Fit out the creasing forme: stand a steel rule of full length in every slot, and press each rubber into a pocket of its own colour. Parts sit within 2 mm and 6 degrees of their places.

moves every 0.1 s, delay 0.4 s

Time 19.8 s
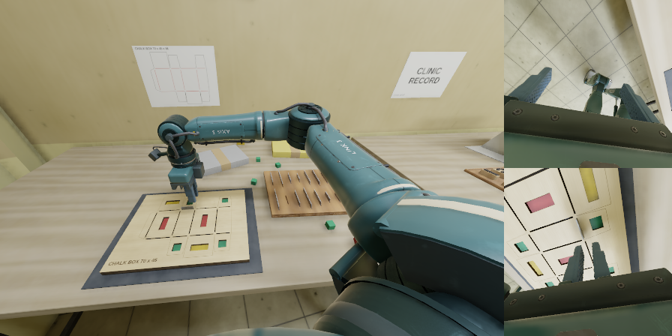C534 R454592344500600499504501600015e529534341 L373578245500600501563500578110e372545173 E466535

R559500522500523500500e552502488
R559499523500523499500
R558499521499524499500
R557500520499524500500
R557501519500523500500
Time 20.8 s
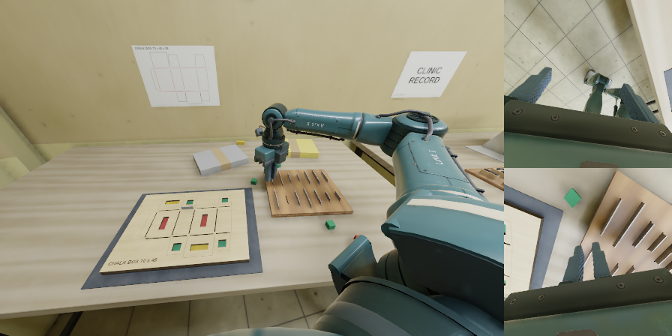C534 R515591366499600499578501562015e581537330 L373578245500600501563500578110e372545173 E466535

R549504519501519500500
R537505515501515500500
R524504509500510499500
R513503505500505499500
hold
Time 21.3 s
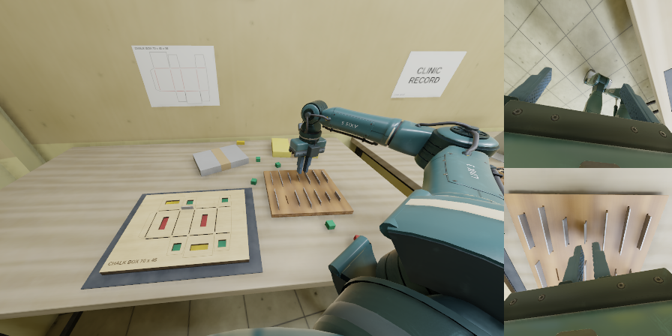C534 R545592377499600499597501524015e593540321 L373578245500600501563500578110e372545173 E466535

R501500500500501500500
hold
R500500500
R501502500
R503504498
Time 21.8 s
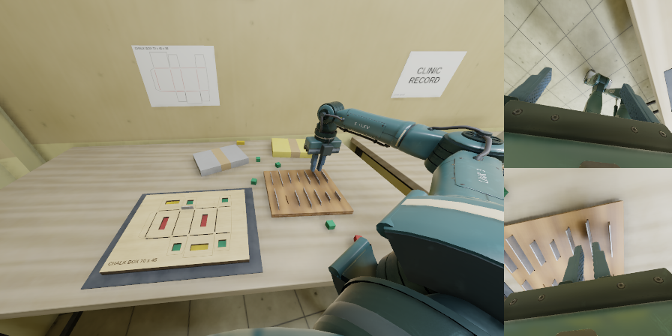C534 R557593382499600499600501508015e596541318 L373578245500600501563500578110e372545173 E466535

R504506497500501500500
R504507498500502500500
R503508499
R501510499
R500511499
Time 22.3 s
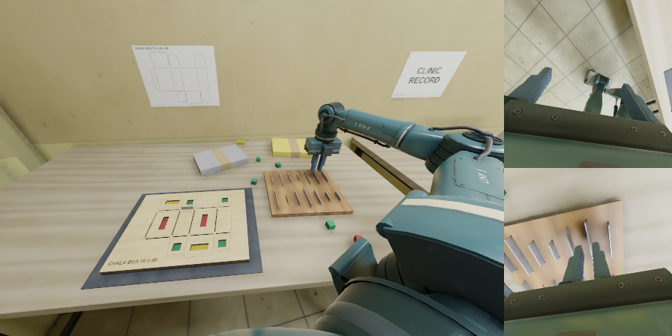C534 R558594382499600499600501507015e596541318 L373578245500600501563500578110e372545173 E466535

R500509499
R500505500500501500485
hold
hold
R500500500
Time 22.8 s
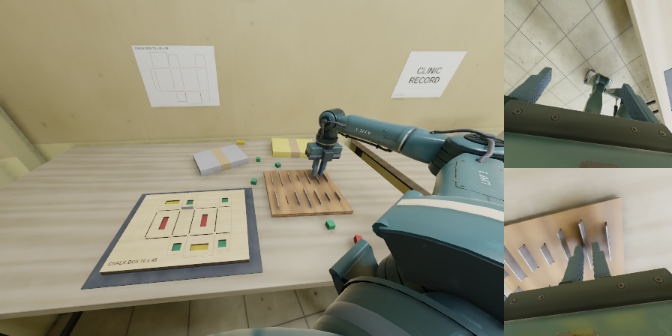C534 R559599381499600499600501505015e597542317 L373578245500600501563500578110e372545173 E466535

hold
hold
R500494500
R499483500
R496476498
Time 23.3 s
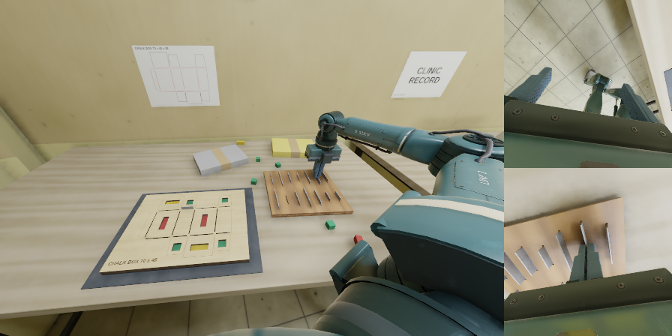C534 R559600381499600499600501504001e597542317 L373578245500600501563500578110e372545173 E466535

R491476495
R480480491
R466484487500499500500
R454490482e489492511 Le499500500
R443496477
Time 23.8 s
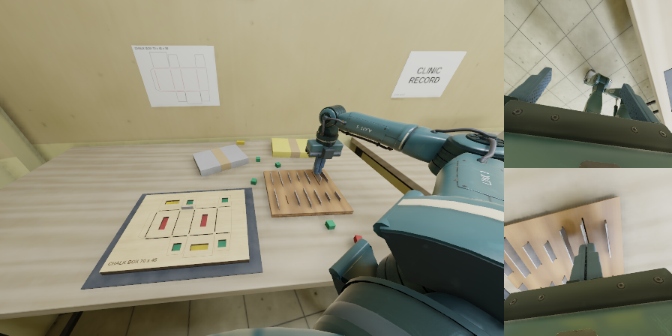C534 R558594380499600499600501504001e597541317 L373578245499600501563500578110e372545173 E466535

R438498474
R438499472
R438499471500499500500e471491521
R439501471e467490521 Le500497499
R439501471e461491522
